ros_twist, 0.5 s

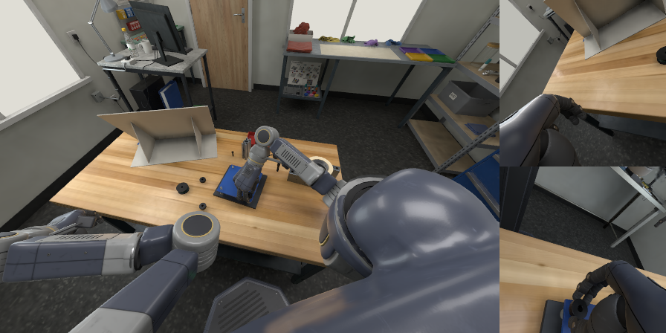R 398 -205 867, 0 0 -100, -35 94 0, 20, tips 16 28 124, 25 62 126, 6 63 125, -10 43 56, -22 42 51. L 462 259 942, 0 0 -100, -100 0 0, 73, tips 15 -3 125, 24 -91 126, 6 -91 126, -10 -40 66, -21 -39 60. Base. Head -30 50. Camera 101 -40 1439, 56 -32 -76, -50 -87 0

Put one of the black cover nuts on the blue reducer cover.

right_twist: {linear: {x: 0.002, y: 0.001, z: -0.001}, angular: {x: -0.01, y: -0.01, z: -1.77}}
right_gripper: {position: 0.005}
right_thumb: {thumb_x: 0.000, thumb_y: 0.000, thumb_z: 0.000}
right_index: {index_x: 0.000, index_y: 0.000, index_z: 0.000}
right_middle: {middle_x: 0.000, middle_y: 0.000, middle_z: 0.000}
right_ring: {ring_x: 0.000, ring_y: 0.000, ring_z: 0.000}
right_little: {little_x: 0.000, little_y: 0.000, little_z: 0.000}
left_twist: {linear: {x: -0.001, y: 0.000, z: 0.000}, angular: {x: 0.00, y: 0.00, z: 0.00}}
left_gripper: {position: 0.073}
left_thumb: {thumb_x: 0.000, thumb_y: 0.000, thumb_z: 0.000}
left_index: {index_x: 0.000, index_y: 0.000, index_z: 0.000}
left_middle: {middle_x: 0.000, middle_y: 0.000, middle_z: 0.000}
left_ring: {ring_x: 0.000, ring_y: 0.000, ring_z: 0.000}
left_little: {little_x: 0.000, little_y: 0.000, little_z: 0.000}
cmd_vel: {linear: {x: 0.000, y: 0.000}, angular: {z: 0.000}}
head: {pan: 0.00, tilt: 0.00}
